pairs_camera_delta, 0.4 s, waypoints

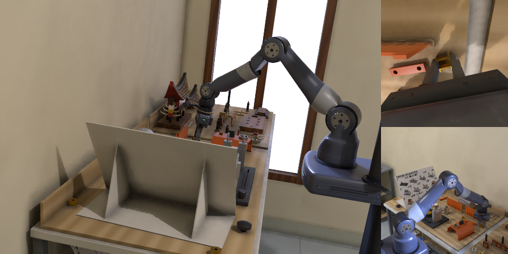R 25 52 1960, -26 93 27, -5 -29 96, 28. Base. Camera 634, 9 -95 -28

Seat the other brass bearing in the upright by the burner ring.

position x=+16 y=-51 z=-42 rotation rx=+0.2 ry=+0.4 rz=+0.1 grip=-11 | base forward=+0 left=+0 turn_left=+0.0
